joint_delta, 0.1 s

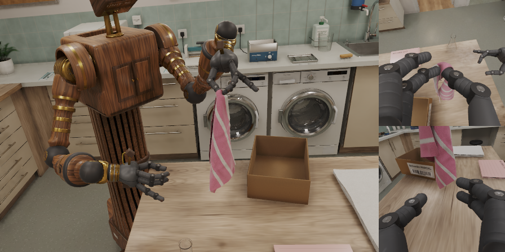R joints 9 29 100 93 -62 30, 602 -205 193, 51 83 -24, 85 -52 -1, 46, tips 0 -33 145, 23 30 147, 0 31 146, -23 103 129. L joints 59 -13 90 27 -107 58, 698 1 453, 48 -62 -62, -83 -54 -10, 0, tips 0 8 144, 23 -25 147, 0 -9 145, -23 -103 128. Torso joints 821. Camera 1355 -665 827, -69 55 -47, 65 75 -9

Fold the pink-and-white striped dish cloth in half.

R531492450536451454499t500500500i500500500m500500500r500500500 L495517499549513398500t500496499i500500500m500506498r500500500
